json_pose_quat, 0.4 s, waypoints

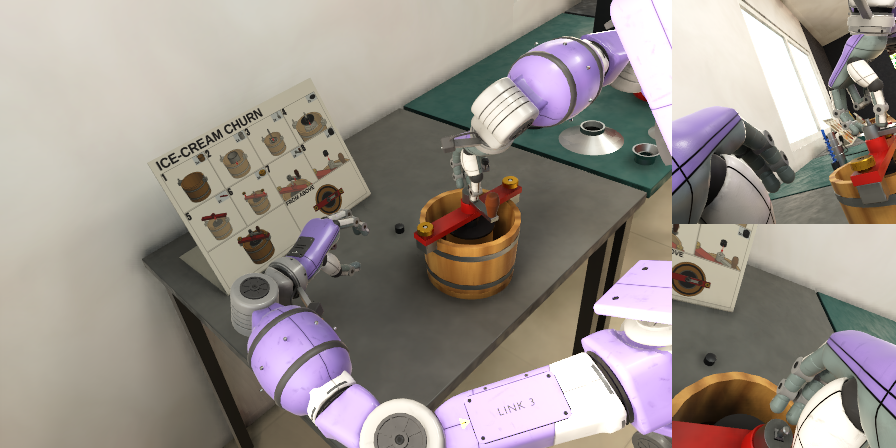R 511 38 973, 0 0 -100, 85 -52 0, 30, tips 15 24 124, 24 69 125, 6 69 125, -10 40 66. L 571 254 943, 4 -74 -67, -36 61 -71, 44, tips 15 -18 124, 23 -76 125, 7 -76 125, -10 -40 66. Base. Camera -19 678 1557, 66 -44 -61, -64 -76 -14
{"right": {"position": [0.511, 0.038, 0.973], "rotation": [0.000, -0.873, -0.488, 0.000], "gripper": 0.030, "thumb": [0.015, 0.024, 0.124], "index": [0.024, 0.069, 0.125], "middle": [0.006, 0.069, 0.125], "ring": [-0.010, 0.040, 0.066]}, "left": {"position": [0.571, 0.254, 0.943], "rotation": [0.057, 0.173, -0.896, 0.405], "gripper": 0.044, "thumb": [0.015, -0.018, 0.124], "index": [0.023, -0.076, 0.125], "middle": [0.007, -0.076, 0.125], "ring": [-0.010, -0.040, 0.066]}, "base": [0.000, 0.000, 0.000]}

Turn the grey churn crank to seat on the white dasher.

{"right": {"position": [0.511, 0.039, 0.971], "rotation": [0.001, -0.899, -0.439, 0.000]}, "left": {"thumb": [0.016, -0.017, 0.124], "middle": [0.007, -0.077, 0.125], "ring": [-0.010, -0.041, 0.065]}}
